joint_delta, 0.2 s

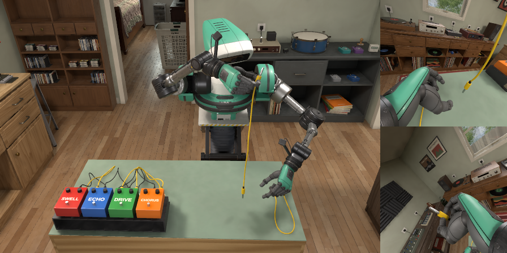R joints 115 17 -65 58 99 -48 73, 622 83 578, 0 96 -26, 100 0 0, 2, tips 18 34 106, 18 58 107, 7 45 63, -10 43 56, -22 42 51. L joints 57 47 -48 87 84 -43 38, 624 138 109, 0 -74 -67, -100 -1 1, 31, tips 15 -15 125, 15 -79 126, 6 -44 74, -10 -40 66, -21 -39 59. Torso joints 260. Base. Camera 1560 -87 992, -85 -6 -53, -5 100 -3

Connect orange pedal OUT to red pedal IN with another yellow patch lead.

R494504498507499504501498t501507497i502493496m500499500r500499500l501499501 L526466468496453494561492t500492500i500505499m500500499r500500500l500500500 T504 B500500500
